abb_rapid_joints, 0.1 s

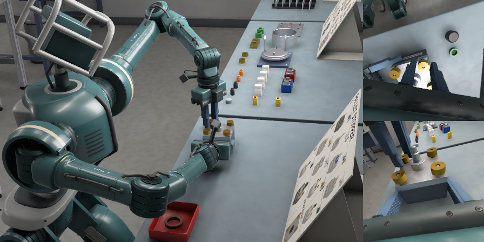R joints 84 11 -102 93 -37 10 -63, 398 218 27, -4 95 -30, 100 5 0, 84. L joints -32 121 39 123 113 -78 21, 364 278 72, 0 0 -100, 47 88 0, 28. Torso joints 280. Base. Camera 798 -1342 943, -28 84 -46, 96 28 -7
T_ROB_R: MoveAbsJ [83.6,11.0,-101.8,93.4,-36.7,9.7,-62.8], vmax, fine, tool0;
T_ROB_R: g_MoveTo 83.9;
T_ROB_L: MoveAbsJ [-32.1,121.3,39.0,122.6,113.5,-78.3,20.6], vmax, fine, tool0;
T_ROB_L: g_MoveTo 28.3;
Set_torso [279.9];
Set_base [0.0,0.0,0.0];

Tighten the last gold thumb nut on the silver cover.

T_ROB_R: MoveAbsJ [83.6,11.1,-101.7,93.6,-36.8,9.6,-62.9], vmax, fine, tool0;
T_ROB_R: g_MoveTo 73.9;
T_ROB_L: MoveAbsJ [-30.3,122.7,36.9,122.6,114.7,-77.1,48.6], vmax, fine, tool0;
Set_base [0.0,-0.1,0.0];
